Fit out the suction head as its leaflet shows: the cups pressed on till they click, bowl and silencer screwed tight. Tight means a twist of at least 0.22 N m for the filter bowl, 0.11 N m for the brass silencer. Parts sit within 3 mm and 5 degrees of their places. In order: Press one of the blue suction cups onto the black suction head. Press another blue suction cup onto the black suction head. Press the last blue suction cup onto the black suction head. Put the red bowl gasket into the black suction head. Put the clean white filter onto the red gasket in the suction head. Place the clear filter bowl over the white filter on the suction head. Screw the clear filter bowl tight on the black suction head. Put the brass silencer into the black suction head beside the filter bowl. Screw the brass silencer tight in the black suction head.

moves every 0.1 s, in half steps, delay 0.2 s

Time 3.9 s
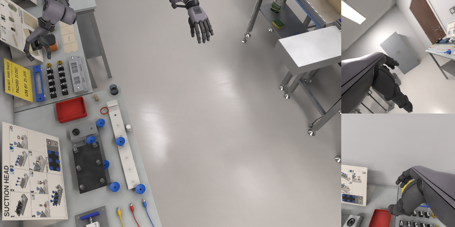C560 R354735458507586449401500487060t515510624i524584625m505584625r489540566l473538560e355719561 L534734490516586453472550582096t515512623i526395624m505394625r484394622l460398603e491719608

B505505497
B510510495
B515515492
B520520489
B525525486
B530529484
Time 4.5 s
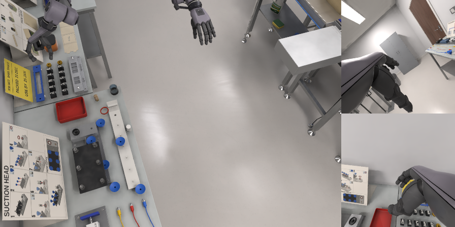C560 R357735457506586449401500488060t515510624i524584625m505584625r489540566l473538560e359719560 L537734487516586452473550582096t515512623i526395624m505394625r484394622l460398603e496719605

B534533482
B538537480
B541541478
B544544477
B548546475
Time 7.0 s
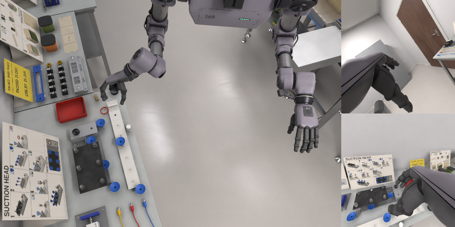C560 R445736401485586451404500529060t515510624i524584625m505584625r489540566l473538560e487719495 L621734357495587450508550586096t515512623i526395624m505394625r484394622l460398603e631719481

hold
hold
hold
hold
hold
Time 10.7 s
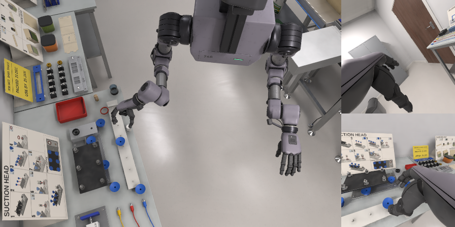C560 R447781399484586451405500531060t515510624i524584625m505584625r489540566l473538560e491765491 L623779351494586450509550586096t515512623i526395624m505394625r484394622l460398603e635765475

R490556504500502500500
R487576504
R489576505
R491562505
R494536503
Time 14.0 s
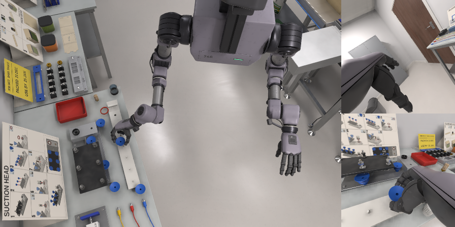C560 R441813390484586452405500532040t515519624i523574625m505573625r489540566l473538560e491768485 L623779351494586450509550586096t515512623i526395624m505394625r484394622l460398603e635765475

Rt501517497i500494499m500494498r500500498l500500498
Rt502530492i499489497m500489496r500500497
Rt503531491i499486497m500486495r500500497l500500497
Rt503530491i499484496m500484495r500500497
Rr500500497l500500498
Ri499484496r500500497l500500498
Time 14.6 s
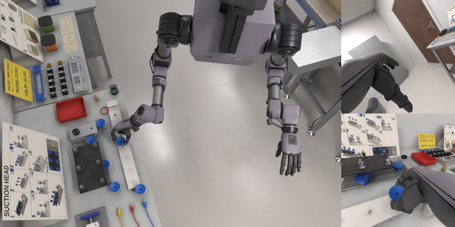C560 R441813390484586452405500532036t515522624i523573625m505572625r489540564l473538557e491768485 L623779351494586450509550586096t515512623i526395624m505394625r484394622l460398603e635765475

Rr500500497l500500498
R500498500
R500484500r500501497l500501498
R497466497
R490444484
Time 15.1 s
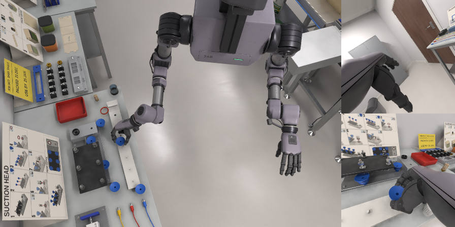C560 R441813390484586452405500532035t515521624i523572625m505571625r489540559l473538554e491768485 L623779351494586450509550586096t515512623i526395624m505394625r484394622l460398603e635765475

R479430467r500501499l500501498
R470426448
R463426436503498500500
R459434428r500501499l500501499
R456442423503500500500
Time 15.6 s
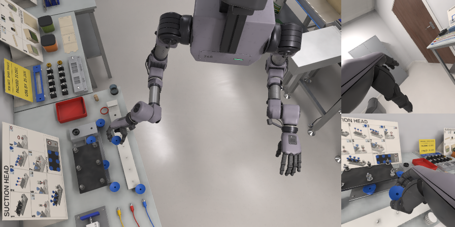C560 R437799384484586451405500532035t515521624i523572625m505571625r488542556l472539551e484768479 L623779351494586450509550586096t515512623i526395624m505394625r484394622l460398603e635765475

R452458418
R449470413503500500500
R448486411
R445496408501500499500
R445504408501500499500
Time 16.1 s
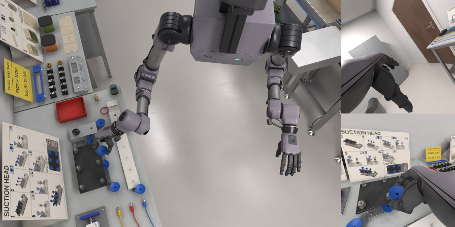C560 R425786364484587453405500532035t515521624i523572625m505571625r488543556l472540550e472768456 L623779351494586450509550586096t515512623i526395624m505394625r484394622l460398603e635765475

R447508410
R451512411501500501500
R454514417503500500500
R463512433
R471510450
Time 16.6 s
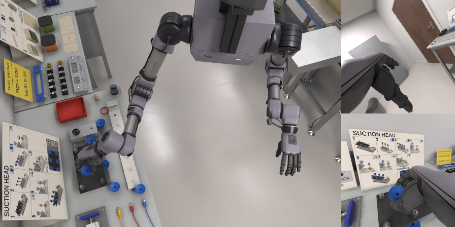C560 R411787341485588455405500531035t515521624i523572625m505571625r488543556l472540550e469763430 L623779351494586450509550586096t515512623i526395624m505394625r484394622l460398603e635765475

R485508473
R495506489
hold
hold
hold
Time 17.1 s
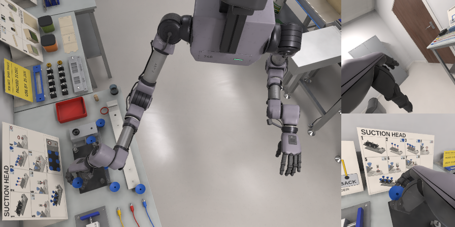C560 R405789330486589456405500531035t515521624i523572625m505571625r488543556l472540550e469758418 L623779351494586450509550586096t515512623i526395624m505394625r484394622l460398603e635765475

R500508500
R500514497
R501516499t504530490
R501512499
R500510500
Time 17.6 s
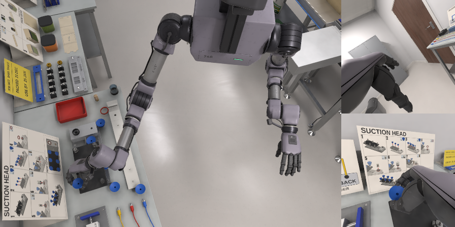C560 R405791329485589456405500531035t515521624i523572625m505571625r488543556l472540550e469758417 L623779351494586450509550586096t515512623i526395624m505394625r484394622l460398603e635765475

hold
hold
hold
R500506500
R500512500
R500514500
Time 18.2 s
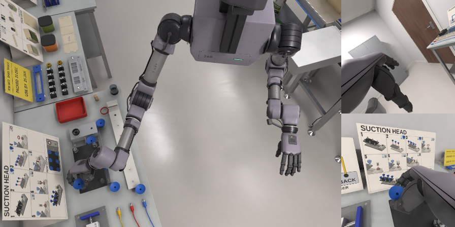C560 R405793329485589456405500531035t515522624i523572625m505571625r488543556l472540550e470758417 L623779351494586450509550586096t515512623i526395624m505394625r484394622l460398603e635765475

R499512499
R500510500
hold
hold
R499502499
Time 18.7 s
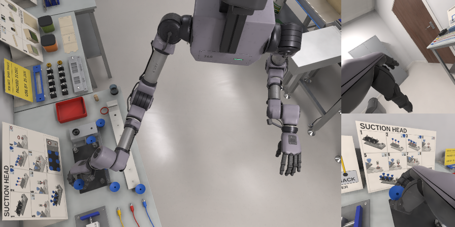C560 R405794330485588456405500531035t515521624i523572625m505571625r488543556l472540550e470758417 L623779351494586450509550586096t515512623i526395624m505394625r484394622l460398603e635765475

R499496499
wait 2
Rt502523494i499489498m500489496
Rt501508499i500496500m500496499
Rt500499500i500501500m500501500
hold
Ri500501500
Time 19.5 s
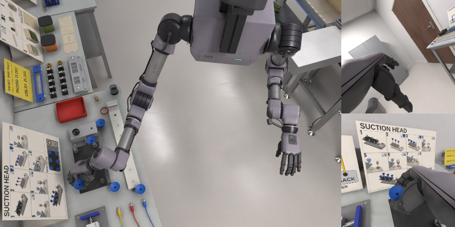C560 R405794330485589456405500531037t515520624i523572625m505572625r488543556l472540550e470758417 L623779351494587450509550586096t515512623i526395624m505394625r484394622l460398603e635765475

Rt501500500i500501500m500501500
Rt501498500i500503500m500503500
Rt501494500i501506500m500507500r500499503l500499502
Rt500490500i501509500m500509500r500499505l501498505
Ri501509500m500508500r500499505l501498506
Rt500496500i500505500r500499506l500498505
Rt500499500i500501500r500499505l500499504
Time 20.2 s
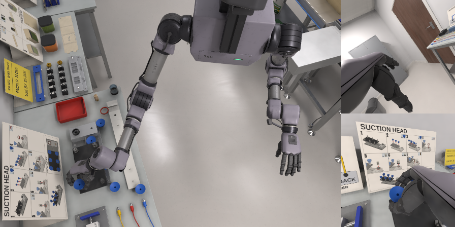C560 R405794329485588456405500531052t515513624i523580625m505580625r488542558l473539553e470758417 L623779351494586450509550586096t515512623i526395624m505394625r484394622l460398603e635765475

Rr500499504
hold
hold
R503484506r500500501
R508468511500498500500l500500501
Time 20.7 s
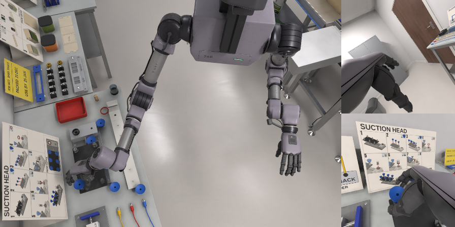C560 R405794329485588456405500531060t515509624i524584625m505584625r489540565l473537559e470758417 L623779351494586450509550586096t515512623i526395624m505394625r484394622l460398603e635765475

R529456516497490500500
R552458519497480500500
R573466519497470500500
R583480514496466498500
R592488515496464498500
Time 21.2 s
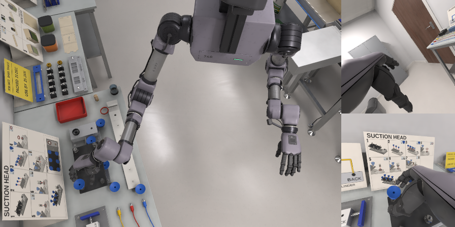C560 R412785333489588453403500523060t515509624i524584625m505584625r489540566l473537560e470761424 L623779351494587450509550586096t515512623i526395624m505394625r484394622l460398603e635765475

R592496515496464498500
R587502513496464498500
R586508512494462497500
R580522512494462497500
R575536511493464498500
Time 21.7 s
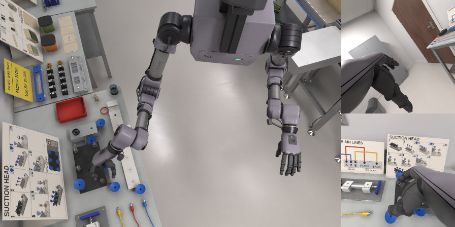C560 R436783336505586449400501491060t515509624i524584625m505584625r489540566l473537560e477768437 L623779351494587450509550586096t515512623i526395624m505394625r484394622l460398603e635765475

R571550510496464498500
R566556508496464498500
R559560507494466497500
R554562507494468497500
R542552507496474498500
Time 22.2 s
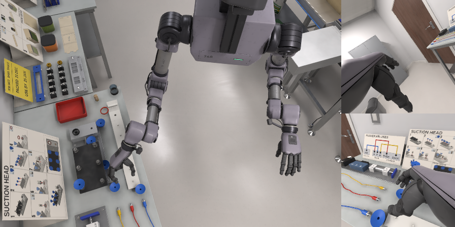C560 R455794338522584450408501460060t515509624i524584625m505584625r489540566l473537560e486772449 L623779351494587450509550586096t515512623i526395624m505394625r484394622l460398603e635765475

R530538505497480500500
R517522503497488500500
R506508500
R500502500
hold
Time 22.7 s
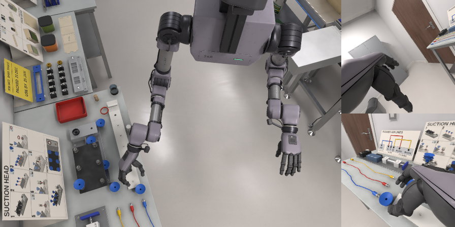C560 R464804340532582452417500444060t515509624i524584625m505584625r489540566l473537560e490773455 L623779351494586450509550586096t515512623i526395624m505394625r484394622l460398603e635765475

hold
R506506492
R513514482
R519524474
R520530469
R519534474
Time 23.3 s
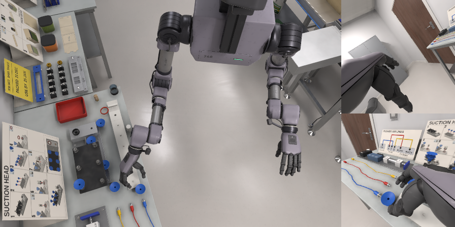C560 R465806337532582452417500444060t515509624i524584625m505584625r489540566l473537560e492773454 L623779351494586450509550586096t515512623i526395624m505394625r484394622l460398603e635765475

R515536481
R509534489
R506530492
R503520494
R501510499
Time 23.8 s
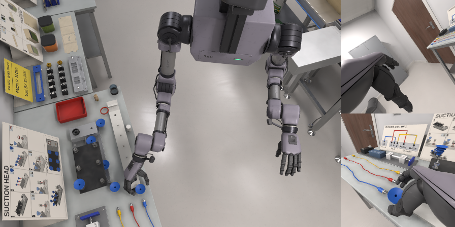C560 R469814332532582452417500444060t515509624i524584625m505584625r489540566l473537560e497774448 L623779351494586450509550586096t515512623i526395624m505394625r484394622l460398603e635765475

hold
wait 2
Rt500503500i500498500m500498500
Rt500506500i500495500m500495500
Rm500495500
Rt500505500i500495500m500495500
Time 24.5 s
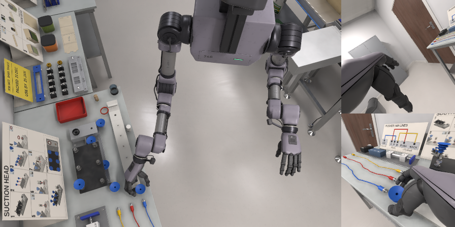C560 R469816332532582452417500444058t515510624i524583625m505583625r489540566l473537560e498774447 L623779351494586450509550586096t515512623i526395624m505394625r484394622l460398603e635765475

Rt500504500i500495500m500495500
Rt500504500i500495500m500495500
Rt500504500i500495500m500495500
Rt500504500i500495500m500495500
Rt500499500i500498500m500495500
